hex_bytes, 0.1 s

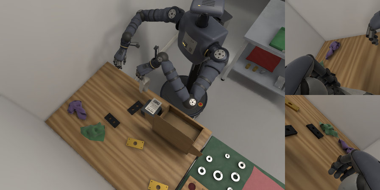R -215 1213 862, -9 99 -15, -47 -17 -87, 35, tips 15 22 124, 21 72 125, 4 72 125, -13 72 122, -28 74 109. L -59 1089 691, -14 99 -2, 98 14 11, 0, tips 13 -40 124, 21 -51 126, 3 -52 126, -13 -47 122, -27 -49 110. Base. Camera 1386, -4 89 44, 100 5 0

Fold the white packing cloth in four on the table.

800800800800800800A21800800800800800800800800800800800800800800800800800800800800800FFF800800800800800800800800800800800800800800800800800800
